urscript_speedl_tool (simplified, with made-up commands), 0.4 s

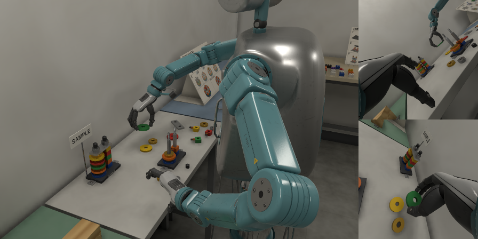R -152 601 1183, -1 100 0, -90 -1 -44, 48, tips 15 14 125, 21 76 126, 4 77 126. L -57 628 782, -41 77 49, 49 64 -59, 96, tips 15 12 123, 21 -106 124, 4 -106 125. Base. Camera 710, 0 44 90, 100 0 0

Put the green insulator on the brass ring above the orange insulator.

right: speedl(in_tool([0.107, -0.015, -0.071, 0.01, 0.00, 0.39]), a=5)
right: rq_move(166)
right: set_thumb([0.000, 0.000, 0.000])
right: set_index([0.000, 0.000, 0.000])
right: set_middle([0.000, 0.000, 0.000])
left: speedl(in_tool([0.000, 0.000, 0.000, 0.00, 0.00, 0.00]), a=5)
left: rq_move(0)
left: set_thumb([0.000, 0.000, 0.000])
left: set_index([0.000, 0.000, 0.000])
left: set_middle([0.000, 0.000, 0.000])
set_base([0.000, 0.000, 0.000])
